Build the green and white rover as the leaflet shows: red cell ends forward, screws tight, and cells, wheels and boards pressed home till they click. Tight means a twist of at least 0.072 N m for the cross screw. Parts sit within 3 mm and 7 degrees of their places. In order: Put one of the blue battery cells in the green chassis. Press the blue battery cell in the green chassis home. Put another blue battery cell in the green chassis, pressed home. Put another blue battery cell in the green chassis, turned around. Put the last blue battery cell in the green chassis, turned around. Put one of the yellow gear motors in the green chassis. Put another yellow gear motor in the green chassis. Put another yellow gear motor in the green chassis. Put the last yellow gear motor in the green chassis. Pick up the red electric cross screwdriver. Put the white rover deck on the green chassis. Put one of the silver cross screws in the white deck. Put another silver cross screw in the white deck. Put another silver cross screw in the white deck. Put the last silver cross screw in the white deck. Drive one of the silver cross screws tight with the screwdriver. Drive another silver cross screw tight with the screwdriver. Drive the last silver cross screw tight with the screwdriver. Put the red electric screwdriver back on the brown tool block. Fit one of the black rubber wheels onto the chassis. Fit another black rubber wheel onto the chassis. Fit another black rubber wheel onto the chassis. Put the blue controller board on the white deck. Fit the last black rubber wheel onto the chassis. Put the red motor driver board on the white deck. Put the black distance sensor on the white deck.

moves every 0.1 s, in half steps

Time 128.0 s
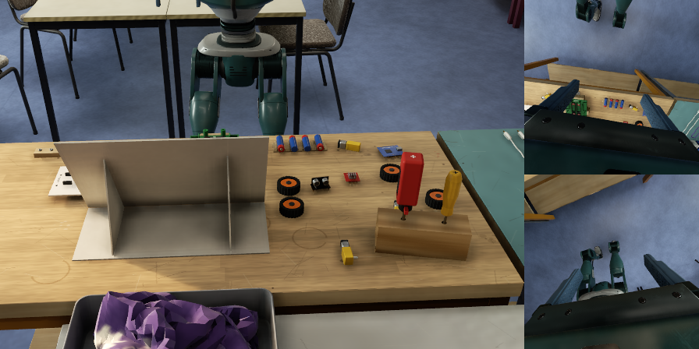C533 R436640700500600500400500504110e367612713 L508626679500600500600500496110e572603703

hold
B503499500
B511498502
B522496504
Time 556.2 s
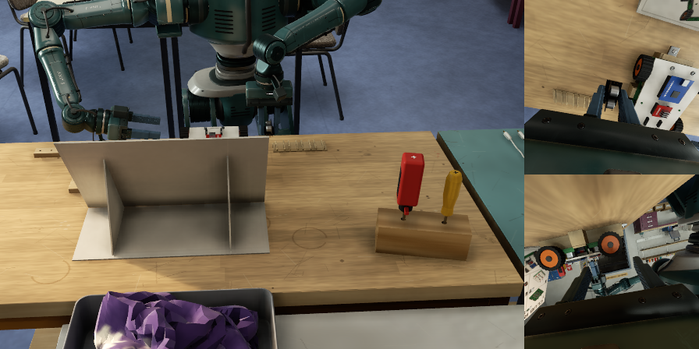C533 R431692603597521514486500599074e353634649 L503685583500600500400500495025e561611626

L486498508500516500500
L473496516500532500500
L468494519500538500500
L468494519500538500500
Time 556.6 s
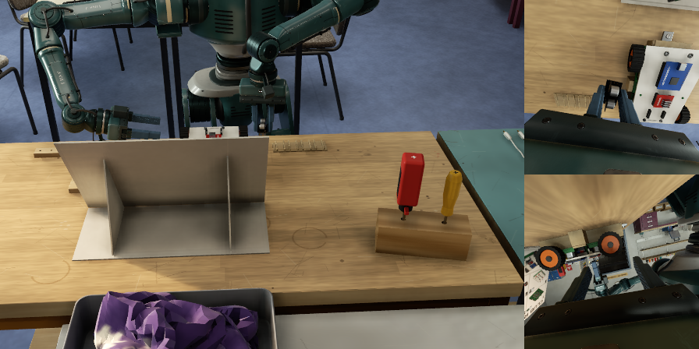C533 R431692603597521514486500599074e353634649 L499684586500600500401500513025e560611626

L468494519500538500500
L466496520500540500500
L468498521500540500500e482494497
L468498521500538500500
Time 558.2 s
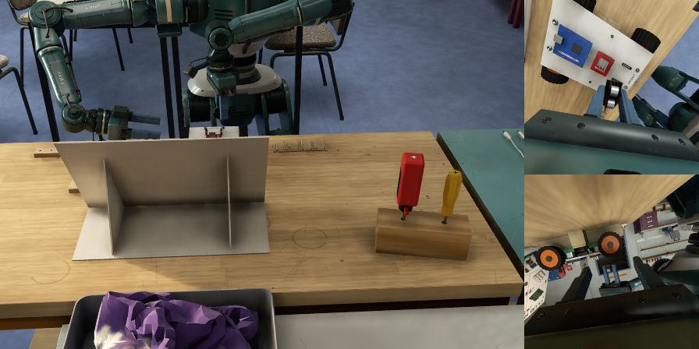C533 R431692603597521514486500599074e353634649 L473683602500600500471500596025e543613622

L478512512500532500500
L478520512500526500500
L480528509500518500500
L487532504502512502500
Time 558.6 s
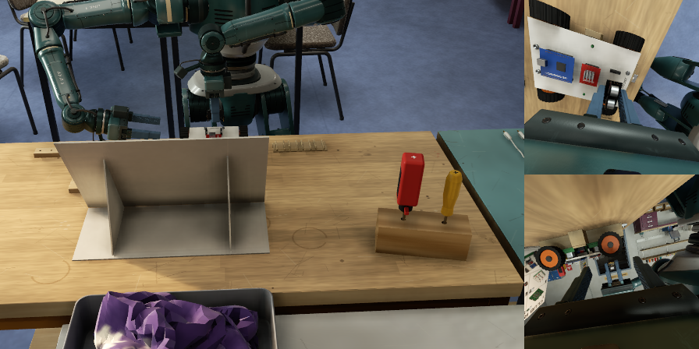C533 R431692603597521514486500599074e353634649 L468687604500600500490500600025e539616622

L494528501502508502500
L498522502500506500500
L498512502498504500500
hold
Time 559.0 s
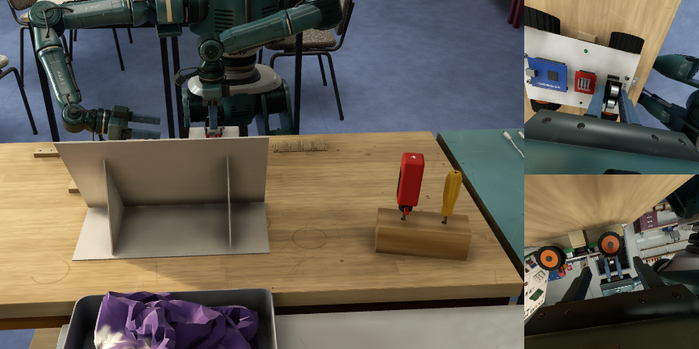C533 R431692603597521514486500599074e353634649 L467691605500600500495500600025e538619621

hold
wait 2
L500502498
L501504496
L501506496
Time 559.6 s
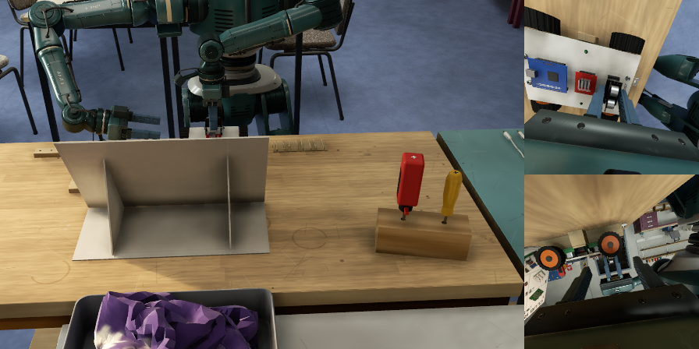C533 R431692603597521514486500599074e353634649 L467692604499600500495500600025e538619621

L500506500
hold
hold
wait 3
L498502500
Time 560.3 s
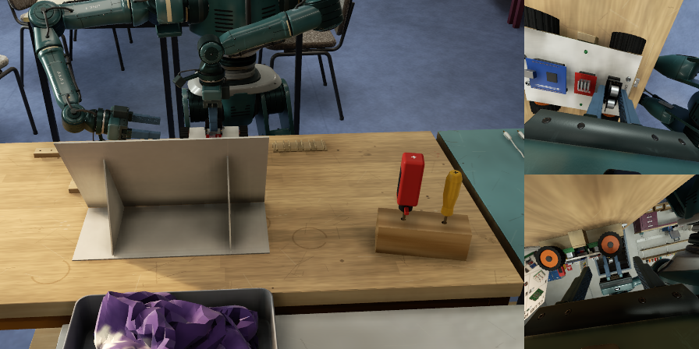C533 R431692603597521514486500599074e353634649 L467693604499600500495500600025e538619621

L498504500
L498506500
L498506500
L500506500
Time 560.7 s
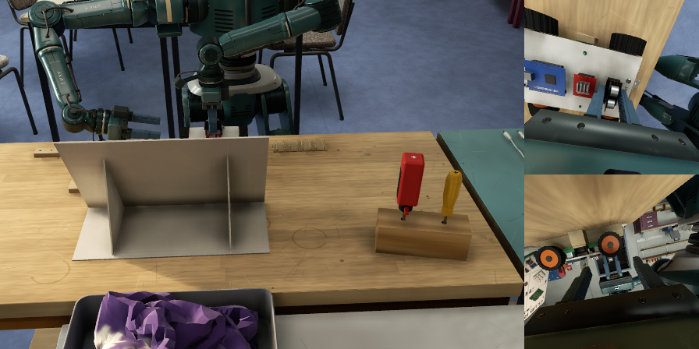C533 R431692603597521514486500599074e353634649 L466694604499600500495500600025e537620621

L500506500
hold
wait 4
L500502498
L500498498
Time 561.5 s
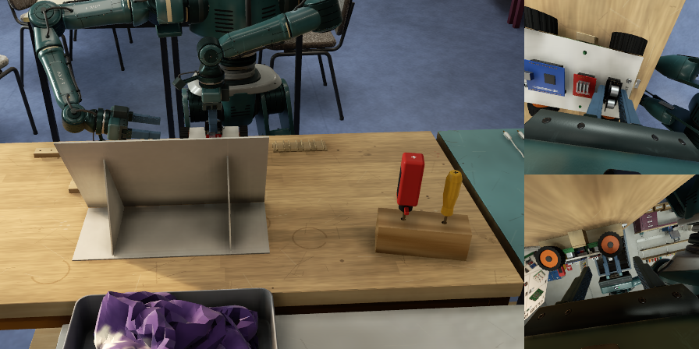C533 R431692603597521514486500599074e353634649 L467694604500600500495500600025e537620621

hold
hold
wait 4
L500504498
L500506498
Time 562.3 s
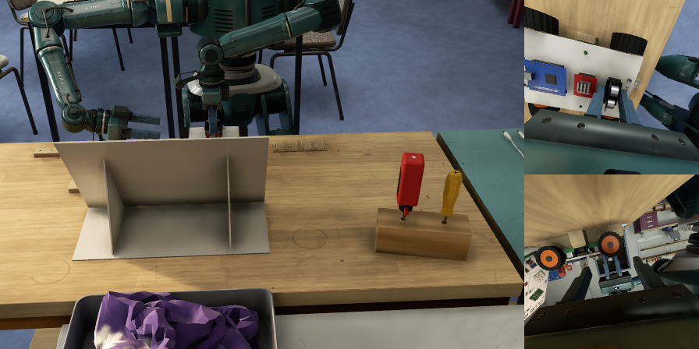C533 R431692603597521514486500599074e353634649 L467694604499600500495500600025e538620621

L500508498
hold
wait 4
L500502498
L500506498
